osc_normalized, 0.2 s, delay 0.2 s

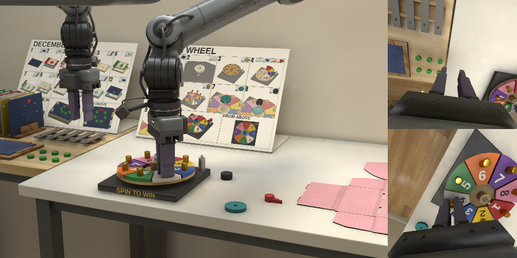R 218 -50 54, 0 0 -100, 72 70 0, 13. L 379 270 112, 0 0 -100, -2 -100 0, 29. Base. Camera -765 -542 421, 89 39 -24, 40 -92 -1

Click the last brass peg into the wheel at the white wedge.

[0.000, -0.001, -0.006, 0.000, 0.000, 0.000, 0.39, 0.000, 0.000, 0.000, 0.000, 0.000, 0.000, 0.39, 0.000, 0.000, 0.000]
